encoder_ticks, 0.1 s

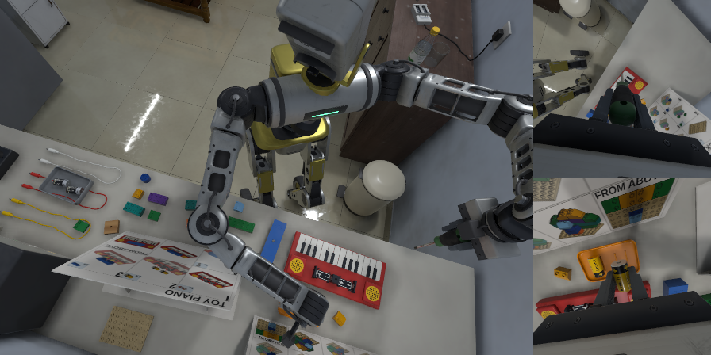R joints 83 29 -94 71 86 -81 -104, 540 -171 86, 0 0 -100, -55 -83 0, 24. L joints 114 33 -91 79 -72 105 127, 488 177 352, 0 0 -100, 98 -18 -1, 33. Torso joints 403. Base. Camera 477 -294 937, -37 16 -92, 27 96 6
2987,2376,982,2855,3027,1123,868,24,3342,2426,1007,2945,1225,3246,3498,33,403,0,0,2048

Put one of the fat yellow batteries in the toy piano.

2998,2372,989,2861,3032,1109,911,0,3342,2426,1007,2946,1225,3246,3498,23,403,0,0,2048
